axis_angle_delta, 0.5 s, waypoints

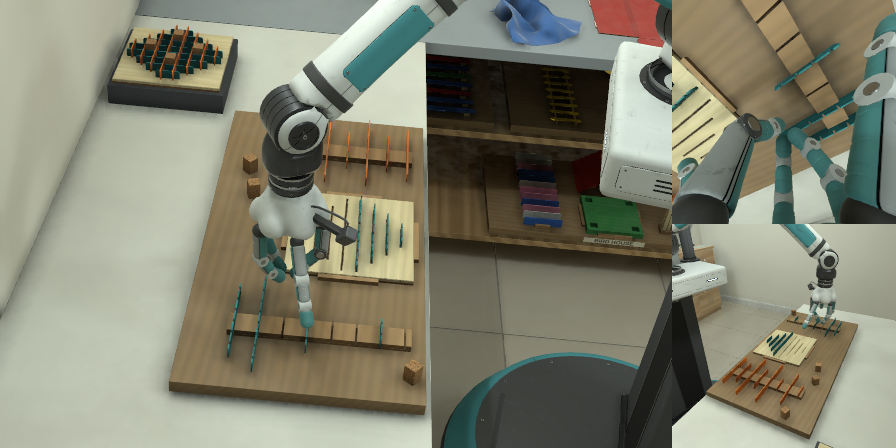R 561 368 90, -1 -1 -100, 98 19 -1, 7, tips 0 -11 146, 111 -36 131, 8 9 147, -7 9 147, -108 -36 134. Camera 292 1443 1068, 15 -77 -63, -97 -25 7

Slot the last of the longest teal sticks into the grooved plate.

position: 2.2 5.9 -2.7; rotation: 0.83 -0.55 0.02 1.0; gripper: 0.7; thumb: 0.0 0.0 0.0; index: 0.3 -0.1 -0.3; middle: 0.0 0.1 0.0; ring: 0.1 0.0 0.0; little: -0.4 -0.1 -0.4
